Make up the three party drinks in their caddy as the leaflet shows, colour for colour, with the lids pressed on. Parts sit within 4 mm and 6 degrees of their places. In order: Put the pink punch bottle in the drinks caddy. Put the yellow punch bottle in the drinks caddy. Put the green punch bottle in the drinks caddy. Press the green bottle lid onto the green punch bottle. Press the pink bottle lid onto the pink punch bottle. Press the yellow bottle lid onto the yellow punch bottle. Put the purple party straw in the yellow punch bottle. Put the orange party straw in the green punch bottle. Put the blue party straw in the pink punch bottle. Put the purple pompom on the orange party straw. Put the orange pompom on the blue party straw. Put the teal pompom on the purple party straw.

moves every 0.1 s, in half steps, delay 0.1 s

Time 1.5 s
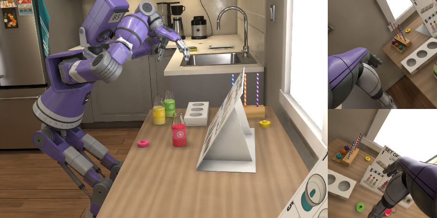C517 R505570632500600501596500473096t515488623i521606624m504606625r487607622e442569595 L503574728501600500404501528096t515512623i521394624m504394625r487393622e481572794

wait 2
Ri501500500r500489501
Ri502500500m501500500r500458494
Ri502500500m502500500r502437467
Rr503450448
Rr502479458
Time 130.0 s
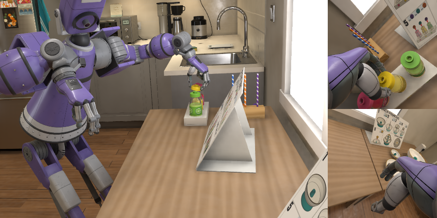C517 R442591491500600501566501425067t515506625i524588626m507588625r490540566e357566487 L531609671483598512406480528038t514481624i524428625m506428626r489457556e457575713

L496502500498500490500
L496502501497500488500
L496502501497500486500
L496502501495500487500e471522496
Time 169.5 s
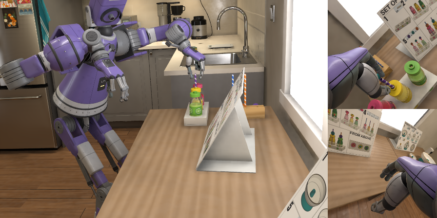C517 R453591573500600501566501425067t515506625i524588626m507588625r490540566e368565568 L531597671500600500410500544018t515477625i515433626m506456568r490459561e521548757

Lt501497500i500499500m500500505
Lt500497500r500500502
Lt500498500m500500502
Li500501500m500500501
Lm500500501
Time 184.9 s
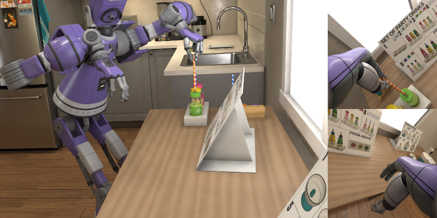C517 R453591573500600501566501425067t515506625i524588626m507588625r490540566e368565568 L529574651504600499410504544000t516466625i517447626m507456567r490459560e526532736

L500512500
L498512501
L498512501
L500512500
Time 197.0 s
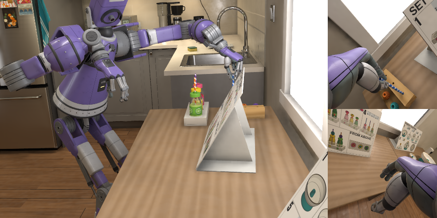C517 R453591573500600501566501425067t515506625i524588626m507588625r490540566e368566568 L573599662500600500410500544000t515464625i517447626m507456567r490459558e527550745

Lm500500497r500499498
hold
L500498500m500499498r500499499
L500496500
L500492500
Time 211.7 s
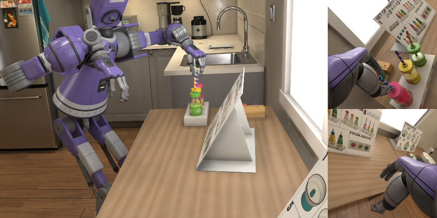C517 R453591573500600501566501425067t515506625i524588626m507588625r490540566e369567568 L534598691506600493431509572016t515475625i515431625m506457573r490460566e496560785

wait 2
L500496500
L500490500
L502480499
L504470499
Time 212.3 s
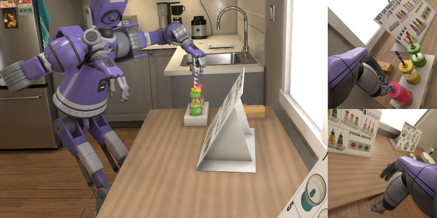C517 R453591573500600501566501425067t515506625i524588626m507588625r490540566e369567568 L534597691506600493431509572016t515475625i515431625m506457573r490460566e496560785

L502462499
L500456500
L500454500
L502458499
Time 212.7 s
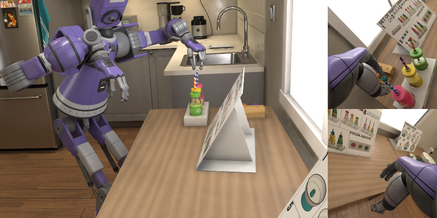C517 R453591573500600501566501425067t515506625i524588626m507588625r490540566e369567568 L534589691506600493431509572016t515475625i515431625m506457573r490460566e497559784

L502466499
L500478500
hold
L500496500
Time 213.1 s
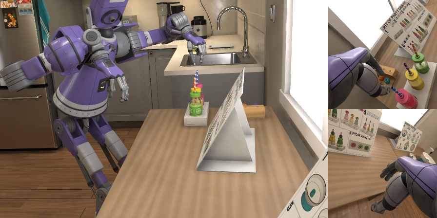C517 R453591573500600501566501425067t515506625i524588626m507588625r490540566e369567568 L534582691506600493431509572016t515475625i515431625m506457573r490460566e499558782

hold
L500500500
hold
Lt500502501i500497501m500500503
Lt500511502i500487502m499498516
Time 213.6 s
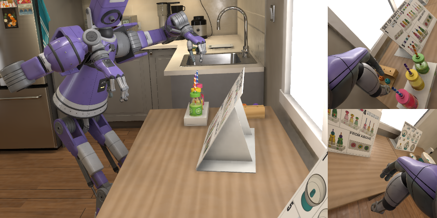C517 R453591573500600501566501425067t515506625i524588626m507588625r490540566e369567568 L534581691506600493431509572016t515475625i515430626m506457574r490460566e499558782

Lt500524501i503476501m498480539
Lt500531498i507471498m498456546
Lt500526496i506478497m500447532
Li505487497m502458512
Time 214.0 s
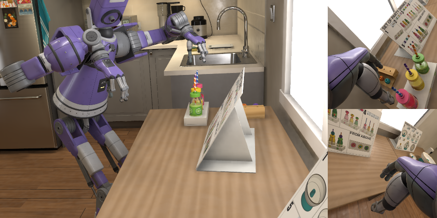C517 R453591573500600501566501425067t515506625i524588626m507588625r490540566e369567568 L534582691506600493431509572082t515506624i521399625m504418624r490460566e499558782

Lm502476501
hold
Lt500501500
hold
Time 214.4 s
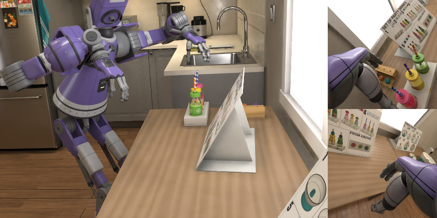C517 R453591573500600501566501425067t515506625i524588626m507588625r490540566e369567568 L534582691506600493431509572096t515512623i523394624m506394625r490460566e499558782

hold
L508500499t500490502i500508502m500504500
L516502496500498500500t500485502i500514502m500509500
L529508493501496502500t500484501i500516501m500512500
L541512490501494502500t500488500i500511500m500512500
L556514489502492499500t500489500i500510500m500512500
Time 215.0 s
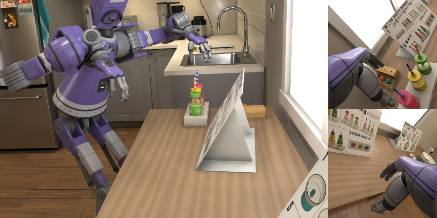C517 R453591573500600501566501425067t515506625i524588626m507588625r490540566e369567568 L539583690505600493429508570074t515496625i523410626m506404625r490460566e502557780

L564516488502490499500i500512500m500512500
L571516485503490501500t500493500i500511500m500512500
L573516482501490502500i500504500m500510500
L574516482500488500500t500497500i500502500m500505500
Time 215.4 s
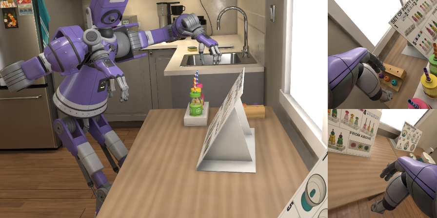C517 R453591573500600501566501425067t515506625i524588626m507588625r490540566e369567568 L550585688505600495425507566053t515488625i523422626m506418625r490460566e507556776

L574520482502488499500t500497500m500503500
L572520480502490499500t501500500m500501500e532488462
Re500500500 L570518481502490499500t500495499i500504499m500503499r500500499
L570516481502488499500t500499500i500501500m501500500r500501500e529490459
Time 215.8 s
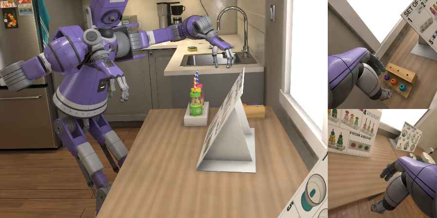C517 R453591573500600501566501425067t515506625i524588626m507588625r490540566e368567568 L566589684504600496420505560045t515484625i523424626m506424625r490460566e514555768

Re502508499 L569522484503488501500t500495500i500502500m500502500r500500499
L567520484500490500500t500500501i500498500m500499500r500500501e527492459
L563534486501490502500
L560530483499492498500t500502500m500499500
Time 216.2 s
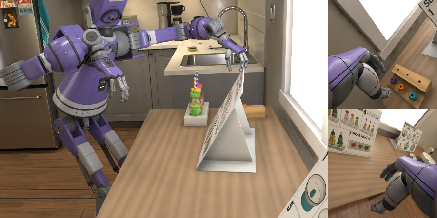C517 R453591573500600501566501425067t515506625i524588626m507588625r490540566e369567568 L580594680502600498416503554040t515481625i523426625m506425625r490460565e521554759

L554544485502492499500
L549550487502494499500
L546556486500494500500
L541560490500494500500
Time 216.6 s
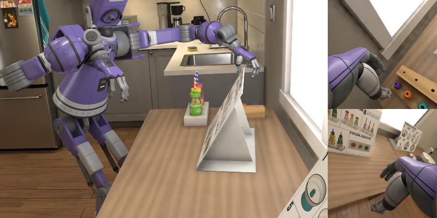C517 R453591573500600501566501425067t515506625i524588626m507588625r490540566e369567568 L593604677502600499413502549043t515482625i523424625m506424625r490460566e526556748

L538566492500494500500
L528568495e511518472
L518572497
L506562500499498498500
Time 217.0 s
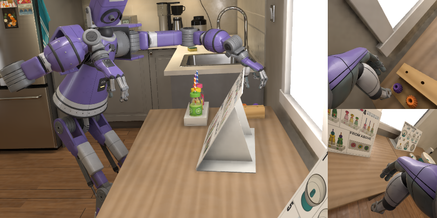C517 R453591573500600501566501425067t515506625i524588626m507588625r490540566e369567568 L600616675501600499411501546043t515482625i523424625m506424625r490460566e528560743

L498552501
L498538501
L499524498
L501510497
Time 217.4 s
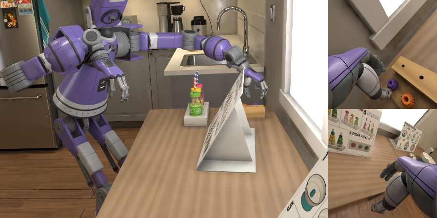C517 R453591573500600501566501425067t515506625i524588626m507588625r490540566e369567568 L600628675502600499411502545043t515482625i523424625m506424625r490460566e529564741

hold
hold
hold
L500502500
L500506500
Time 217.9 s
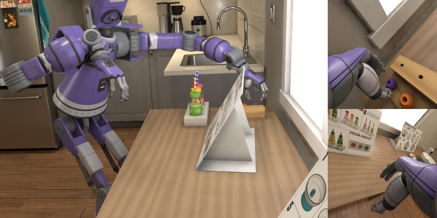C517 R453591573500600501566501425067t515506625i524588626m507588625r490540566e369567568 L600629675502600499411502545043t515482625i523424625m506424625r490460566e529564741

L502510499
L501512497
L500512496
L499512498
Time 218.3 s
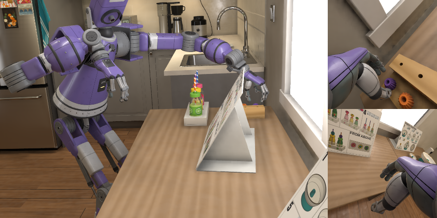C517 R453591573500600501566501425067t515506625i524588626m507588625r490540566e369567568 L601631675502600499411502545043t515482625i523424625m506424625r490460566e529565740

L499514498
L500512500
L500512500
L500510500
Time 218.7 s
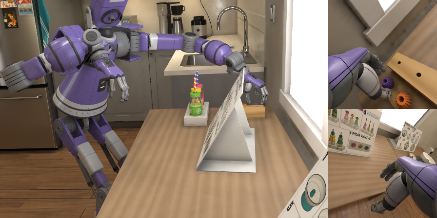C517 R453591573500600501566501425067t515506625i524588626m507588625r490540566e369567568 L600634675502600499411502545043t515482625i523424625m506424625r490460566e529567739

L500510500
L500510500
L500512500
L500512500
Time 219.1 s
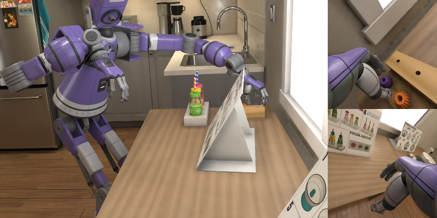C517 R453591573500600501566501425067t515506625i524588626m507588625r490540566e369567568 L600636674502600499411502545043t515482625i523424625m506424625r490460566e529567739

L500512500
L502510499
L502510499
L502508499
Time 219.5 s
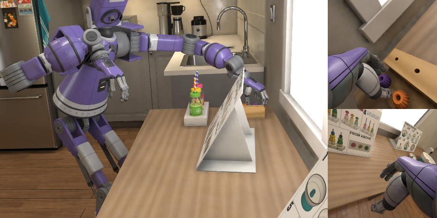C517 R453591573500600501566501425067t515506625i524588626m507588625r490540566e369567568 L601638674502600499411502545043t515482625i523424625m506424625r490460566e529569738

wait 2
Lt500498500
Lt500494500i500504500m500504500
hold
Lt500495500i500504500m500504500
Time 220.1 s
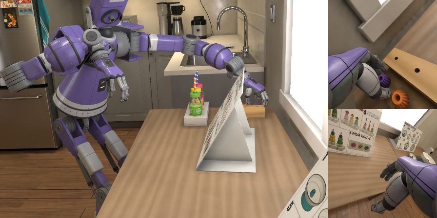C517 R453591573500600501566501425067t515506625i524588626m507588625r490540566e369567568 L601639674502600499411502545038t515479625i523426625m506426625r490460566e529569738

Lt500495500i500504500m500504500
Lt500496500i500504500m500504500
Lt500495499i500504500m500504500
Lt500501499i500504500m500504500
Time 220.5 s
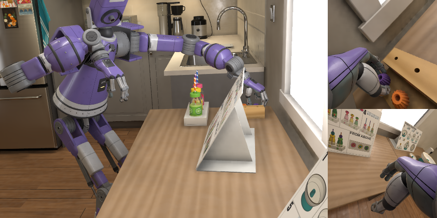C517 R453591573500600501566501425067t515506625i524588626m507588625r490540566e369567568 L601639674502600499411502545029t515475625i523430625m506430625r490460566e529569738

Lt500499500i500499500m501500500
Lt500494499i500501500m500501499r500500499
Lt501488498i500502499m500502499r500500497
Lt501487497i500505499m499505498
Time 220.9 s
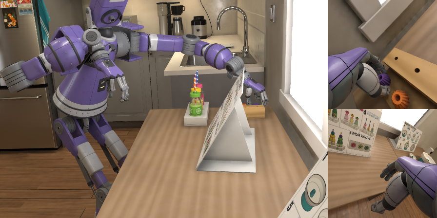C517 R453591573500600501566501425067t515506625i524588626m507588625r490540566e369567568 L601639674502600499411502545029t515475624i523431625m507431625r490460566e529569738

Lr500500497
Li499505499m500506499r500500497
Lr500500497
Lr500500497
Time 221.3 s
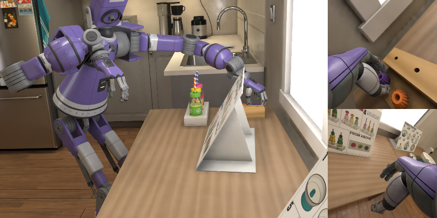C517 R453591573500600501566501425067t515506625i524588626m507588625r490540566e369567568 L601639674502600499411502545026t516473624i524432625m506432625r490460562e529569738

Lm500505498r500500497
hold
L500496500r500499497
L503490501
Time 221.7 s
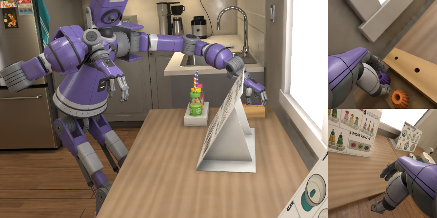C517 R453591573500600501566501425067t515506625i524588626m507588625r490540566e369567568 L601639674502600499411502545026t516473624i524432625m506432625r490460559e529569738

L503476501
L501462502r500499499e501478508
L500448500
L500442500
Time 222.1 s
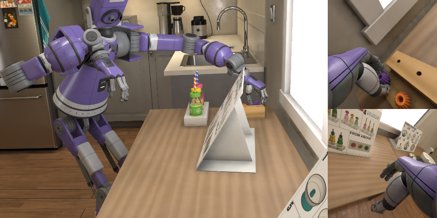C517 R453591573500600501566501425067t515506625i524588626m507588625r490540566e369568568 L601633675502600499411502545026t516473624i524432625m506432625r490458556e529565740

L493436498
L481432497500502500500
L473430496500504500500
L465432492
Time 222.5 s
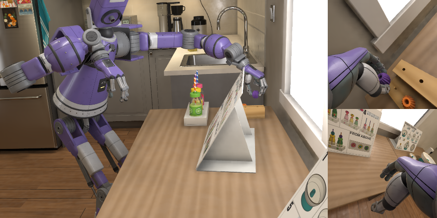C517 R453591573500600501566501425067t515506625i524588626m507588625r490540566e369568568 L599621674502600499411503546026t516473624i524432625m506432625r490458556e528562742

L463434493501504502500e493470520
L462434491501506502500
L463432493501506502500
L460430490501506502500
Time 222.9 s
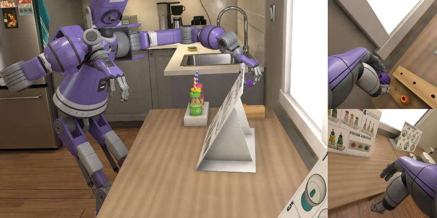C517 R453591573500600501566501425067t515506625i524588626m507588625r490540566e369567568 L591605673502600499413502549026t516473624i524432625m506432625r490458556e526555748

L458430491
L457434493500504500500
L456444492500506500500
L454456488501506502500
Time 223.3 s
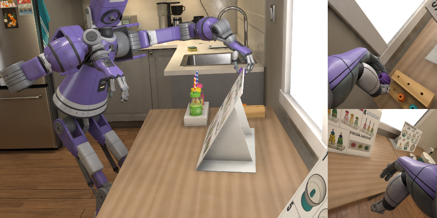C517 R453591573500600501566501425067t515506625i524588626m507588625r490540566e369567568 L583592671502600499414502552026t516473624i524432625m506432625r490458556e525552750

L448468482501506502500t500490498r499499500e495482504
L439478477500506500500
L431486471500506500500
L426490469501508502500
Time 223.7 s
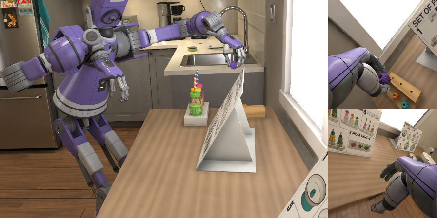C517 R453591573500600501566501425067t515506625i524588626m507588625r490540566e369567568 L572585668502600499417503555026t515473624i524432625m506432625r489457556e524549751

L427492466501508502500
L432494469500508500500
L433492472500508500500
L432490475501506502500e502484488
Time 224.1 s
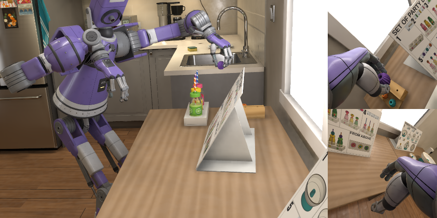C517 R453591573500600501566501425067t515506625i524588626m507588625r490540566e369567568 L557583661502600499420502560026t515473624i524432625m506432625r489457556e525548750

Re498496501 L428490475501506502500
L427490473501508502500
L431494473498508501500
L437510477501506502500
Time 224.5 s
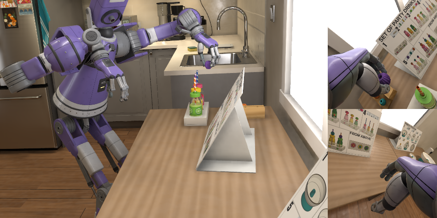C517 R453590572500600501566501425067t515506625i524588626m507588625r490540566e369567568 L542581656502600499423502564026t515473624i524432625m506432625r489457556e525543747

L450516481
L457524484
L470524490
L483518494
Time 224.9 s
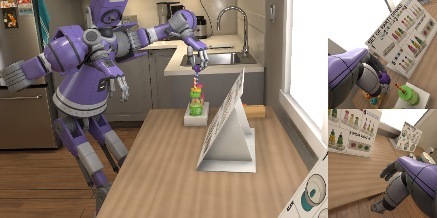C517 R453591573500600501566501425067t515506625i524588626m507588625r490540566e369567568 L531584651502600499425502566026t515473624i524432625m506432625r489457556e527543742

L490510497
hold
hold
hold
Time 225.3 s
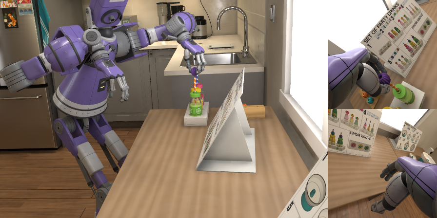C517 R453591573500600501566501425067t515506625i524588626m507588625r490540566e369567568 L528586651501600499425502566026t515473624i524432625m506432625r489457556e527544741

L500502500
hold
L498502501499500498500
L498502501
L498504501500500496500
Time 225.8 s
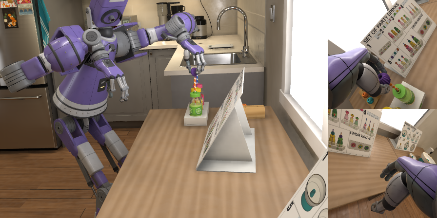C517 R453591573500600501566501425067t515506625i524588626m507588625r490540566e369567568 L528587651502600499425502566026t515473624i524432625m506432625r489457556e527544741

L499506498
L497508499502500495500
L497508499
L498510501501500497500
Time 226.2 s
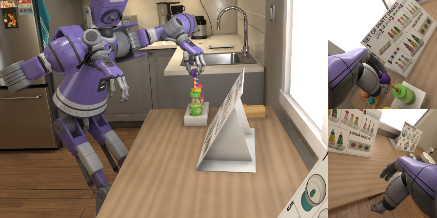C517 R453591573500600501566501425067t515506625i524588626m507588625r490540566e369567568 L528588651505600500425504566026t515473624i524432625m506432625r489457556e528544740

L500510500
L500510500
L500512500
L500512500
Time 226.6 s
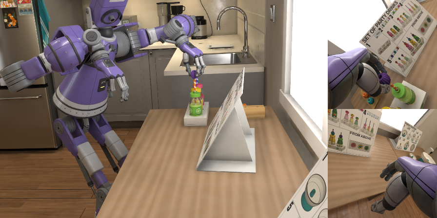C517 R453591573500600501566501425067t515506625i524588626m507588625r490540566e369567568 L528590651506600500425505566026t515473624i524432625m506432625r489457556e528545740

L500512500
L500510500
L503510501
L503512501
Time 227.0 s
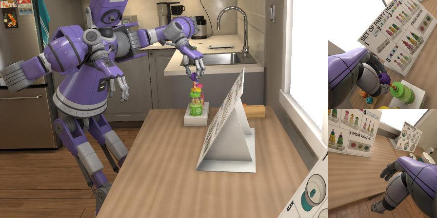C517 R453591573500600501566501425067t515506625i524588626m507588625r490540566e369567568 L528593651506600500425504566026t515473624i524432625m506432625r489457556e528546740

L501514502
L499512503
L498512501
L499512498
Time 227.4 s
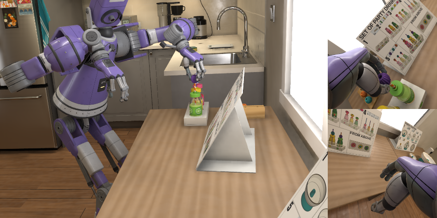C517 R453591573500600501566501425067t515506625i524588626m507588625r490540566e369567568 L528595651506600500425505566026t515473624i524432625m506432625r489457556e528547740

L499512498
L500512500
L500512500
L502512499
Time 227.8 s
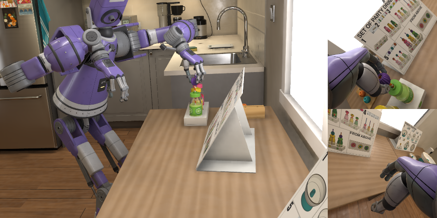C517 R453591573500600501566501425067t515506625i524588626m507588625r490540566e369567568 L528598651506600500425504566026t515473624i524432625m506432625r489457556e528549740

L502512499
L501512502
L499512503
L499512503
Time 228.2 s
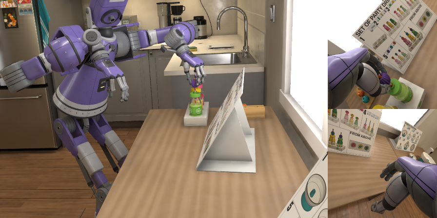C517 R453591573500600501566501425067t515506625i524588626m507588625r490540566e369567568 L528601651506600500425504566026t515473624i524432625m506432625r489457556e529550740

L498512501
L498512501
L498512501
L498512501
